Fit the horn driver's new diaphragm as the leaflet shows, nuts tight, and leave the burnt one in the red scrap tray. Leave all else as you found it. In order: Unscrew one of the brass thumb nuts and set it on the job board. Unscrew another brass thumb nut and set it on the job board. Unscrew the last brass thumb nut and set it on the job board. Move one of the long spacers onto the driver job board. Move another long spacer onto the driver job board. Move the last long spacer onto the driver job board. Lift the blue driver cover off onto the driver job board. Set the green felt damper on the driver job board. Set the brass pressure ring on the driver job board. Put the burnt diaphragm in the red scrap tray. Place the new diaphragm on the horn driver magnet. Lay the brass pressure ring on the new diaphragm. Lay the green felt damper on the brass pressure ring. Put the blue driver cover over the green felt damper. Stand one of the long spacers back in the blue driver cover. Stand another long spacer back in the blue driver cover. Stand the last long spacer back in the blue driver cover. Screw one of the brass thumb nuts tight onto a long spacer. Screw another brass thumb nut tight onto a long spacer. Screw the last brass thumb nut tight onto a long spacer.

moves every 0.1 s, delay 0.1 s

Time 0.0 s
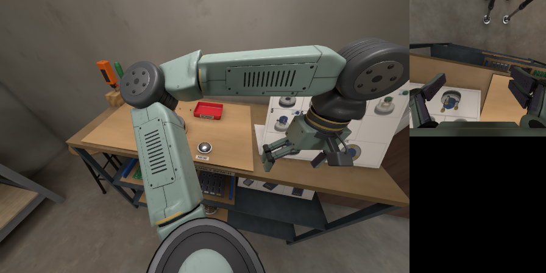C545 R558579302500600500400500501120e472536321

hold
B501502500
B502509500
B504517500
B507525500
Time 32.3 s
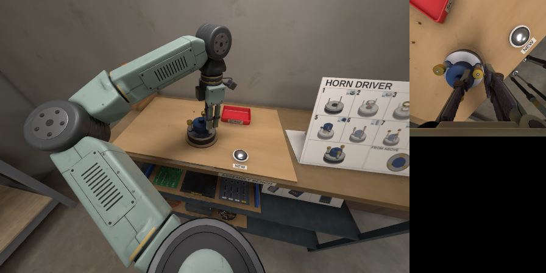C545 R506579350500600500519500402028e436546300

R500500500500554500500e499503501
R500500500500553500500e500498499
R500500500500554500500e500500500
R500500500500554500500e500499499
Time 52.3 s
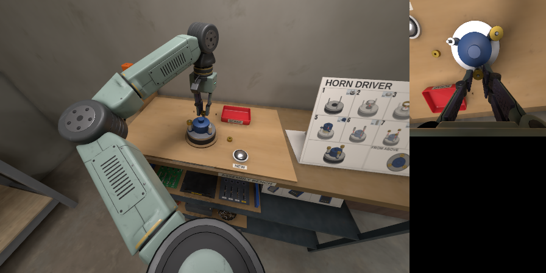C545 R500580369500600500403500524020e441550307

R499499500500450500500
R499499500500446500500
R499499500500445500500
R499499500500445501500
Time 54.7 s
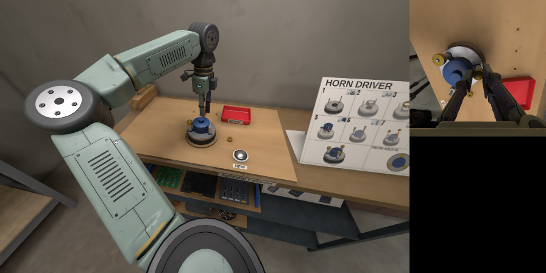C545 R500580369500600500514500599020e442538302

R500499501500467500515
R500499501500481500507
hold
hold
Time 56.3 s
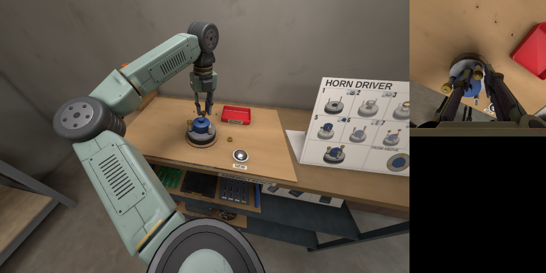C545 R499580369500600500599500516028e441548306

R500500500500554500500
R500499499501554500500e499498498
R500500500500553500500e500498498
R500500500500554500500
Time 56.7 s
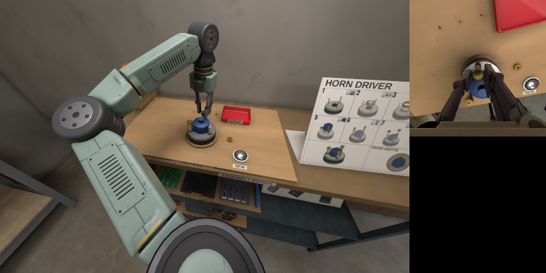C545 R500580369500600500585500448028e441547306

R501500500500554500500e500500500
R500500500500555500500
R500500500500553500500e500498499
R500501500500554500500e500497499
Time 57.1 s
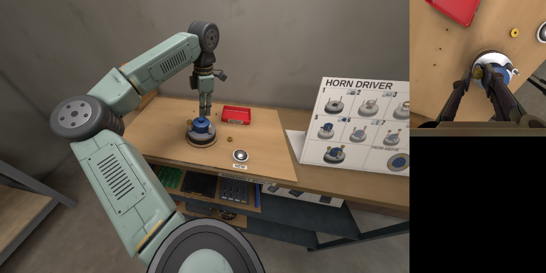C545 R500580369500600500509500400028e441547306

R499500500500553500500e500501501
R500500500500554500500e500499499
R500500500500553500500
R500500500500553500500e500497499
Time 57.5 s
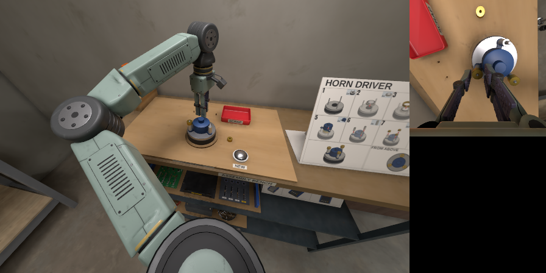C545 R500580369500600500434500425028e441548306

R500500500500554500500
R500500500500554500500e500504502
R501500500500553500500e501498499
R500500500500543500500
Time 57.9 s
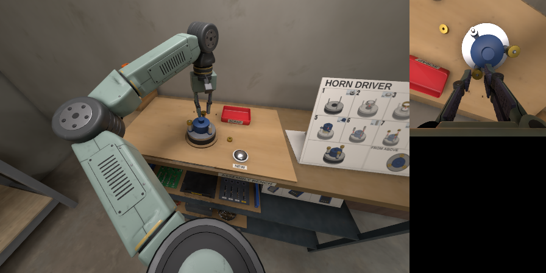C545 R500580369500600500400500496028e441548306

R500499500500533500500
R500500500500518500500
hold
R500500500
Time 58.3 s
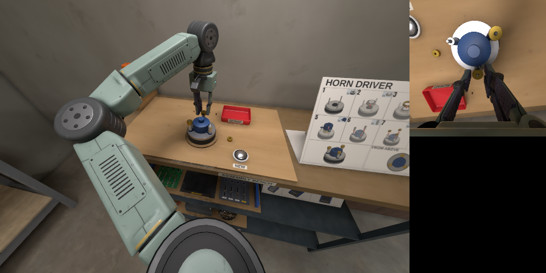C545 R500580369500600500407500536028e441549307

R500500500500500500484
hold
hold
hold
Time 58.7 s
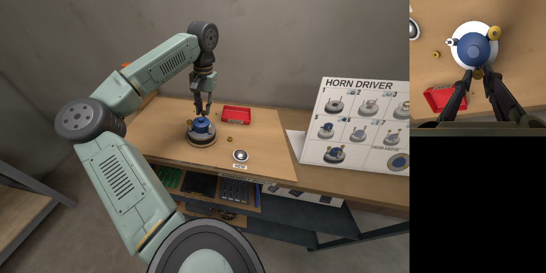C545 R500580369501600500407501537022e441549307

hold
hold
hold
hold
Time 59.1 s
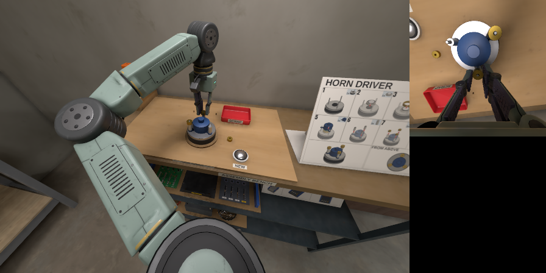C545 R500580369501600500407501537021e441549307

hold
hold
R499500500500487501500
R499500500500473501500
R499500500500460500500e501485493
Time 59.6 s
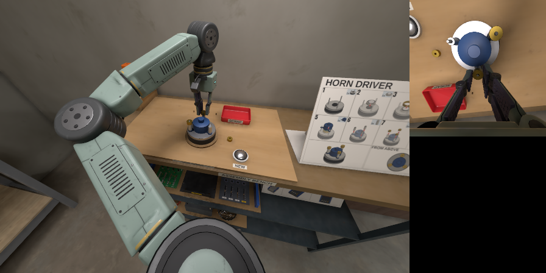C545 R500580369500600500403500524020e441548306

R499500500500450500500
R499500500500446500500
R499500500500446500500
R499500500500445500500
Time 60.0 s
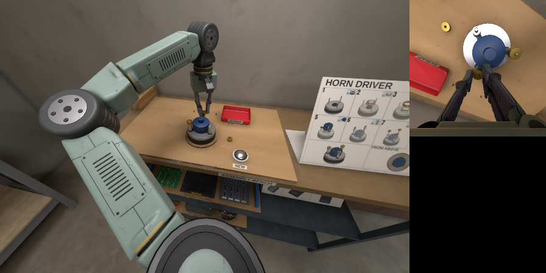C545 R500580369500600500412500453020e442540303

R499500500500446500500e501494498
R499500500500445500500
R499500500500446500500e500500500
R499500500500446500500
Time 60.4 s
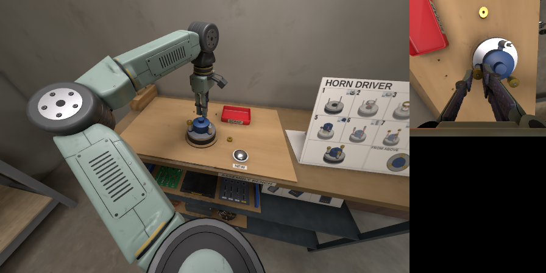C545 R500580369500600500474500404020e442539302

R499500500500445500500e500502501
R499500500500445500500
R500500500500445500500e500503502
R500500500500446500500
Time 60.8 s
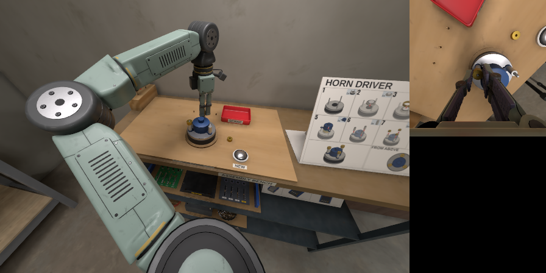C545 R500580369500600500553500415020e442538301

R500500500500446500500e500502502
R500500500500446500500e500501501
R500500500500446500500e499503502
R500500500500446500500
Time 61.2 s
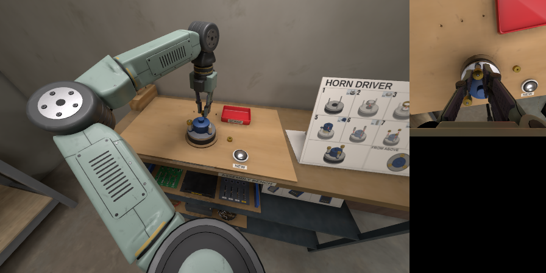C545 R500580369500600500598500481020e442539302

R500500500500447500500e500501501
R500500500500446500500e500502500
R500500500500445500500e500503501
R500500500500445500500e500499499
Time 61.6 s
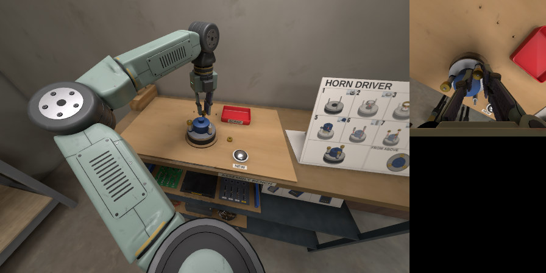C545 R500580369500600500587500549020e443538302

R500499500500446500500e499502501
R500499500500446500500
R499499500500447500500e500498499
R499499500500455500500e499504501
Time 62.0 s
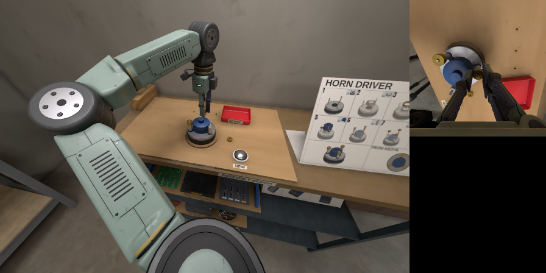C545 R500580369500600500524500597020e443538301

R499499501500467500514
R499499501500482500507
R500500500500494500500
hold
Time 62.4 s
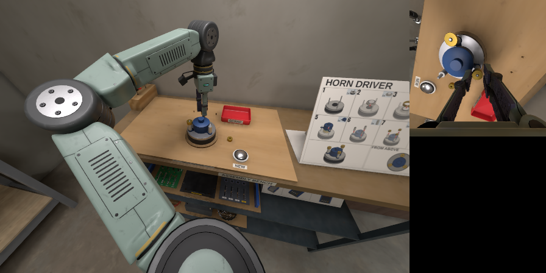C545 R499579369500600500474500596028e443537301

R500500500500502500500
R500500500500513500500
R500500500500526500500
R500500500500539500500
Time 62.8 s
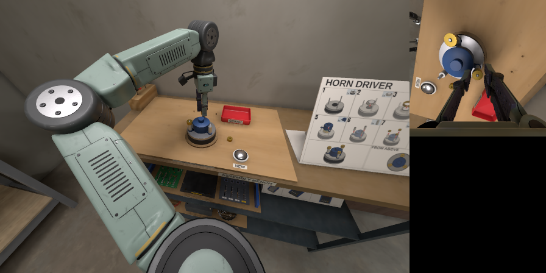C545 R499579369500600500481500598028e443538302

R500500500500549500500
R500500500500553500500e497518509
R500500500500554500500
R500501500500553500500
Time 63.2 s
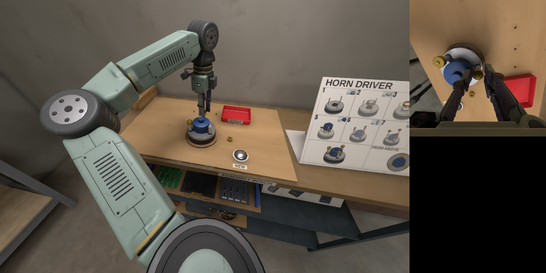C545 R499580369500600500556500583028e441546306

R500501500500554500500e500502501
R501500500500554500500
R500499500500554500500e500497498
R500500500500554500500
